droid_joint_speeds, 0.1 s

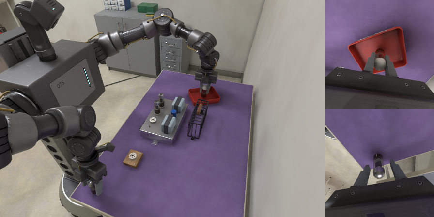R joints 127 30 -128 141 -68 13 -70, 363 -294 51, -4 -24 -97, 99 -17 0, 57. L joints 113 28 -132 67 -70 30 35, 633 375 53, 0 0 -100, 100 -3 0, 26. Torso joints 580. Camera 722 -500 700, -27 69 -67, 94 34 -3

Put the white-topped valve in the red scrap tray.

[0.00, 0.00, 0.00, 0.00, 0.00, 0.00, 0.00, 0.85, 0.00, 0.00, 0.00, 0.00, 0.00, 0.00, 0.00, 0.45, 0.000]
